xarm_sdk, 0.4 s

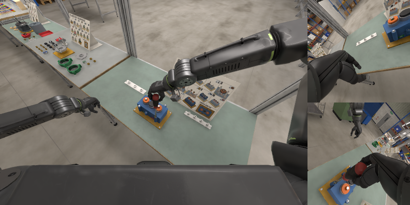R 417 -11 1145, 0 -2 -100, 36 93 -2, 20, tips 12 23 104, 20 58 105, 5 54 104, -8 33 49, -18 33 45. L 421 325 1042, 0 0 -100, -99 17 0, 10, tips 13 -24 105, 13 -56 106, 5 -37 62, -9 -34 55, -18 -33 50. Base. Head 0 56. Camera 124 3 1551, 56 0 -83, 0 -100 0
right.set_servo_cartesian([417.0, -10.6, 1145.4, -178.6, 0.4, 158.9])
right.set_gripper_position(214)
right.move_thumb(11.9, 23.5, 103.8)
right.move_index(19.7, 58.3, 104.8)
right.move_middle(5.2, 54.4, 104.1)
right.move_ring(-8.1, 33.3, 49.4)
right.move_little(-17.6, 32.7, 44.6)
left.set_servo_cartesian([420.8, 324.8, 1041.8, 179.9, -0.1, -99.7])
left.set_gripper_position(104)
left.move_thumb(13.0, -23.7, 105.0)
left.move_index(12.7, -55.7, 105.7)
left.move_middle(5.4, -36.7, 62.3)
left.move_ring(-8.5, -33.9, 55.3)
left.move_little(-18.1, -33.2, 49.7)
base.move(0.0, 0.0, 0.0)
head.move(0.0, 55.9)

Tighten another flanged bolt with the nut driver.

right.set_servo_cartesian([417.3, -10.9, 1146.4, -179.6, 0.4, 107.4])
right.set_gripper_position(59)
right.move_thumb(15.6, 45.6, 95.7)
right.move_index(17.9, 44.3, 100.8)
right.move_middle(4.9, 46.4, 100.9)
right.move_ring(-8.4, 34.4, 48.2)
right.move_little(-17.6, 33.7, 44.2)
left.set_servo_cartesian([421.1, 322.9, 1042.5, 179.9, 0.0, -99.7])
left.set_gripper_position(102)
left.move_thumb(12.8, -23.2, 105.0)
left.move_index(12.6, -55.4, 105.7)
left.move_middle(5.3, -36.0, 61.7)
left.move_ring(-8.6, -33.9, 55.0)
left.move_little(-18.1, -33.3, 49.7)
base.move(0.0, -0.1, 0.0)
head.move(-0.1, 55.9)
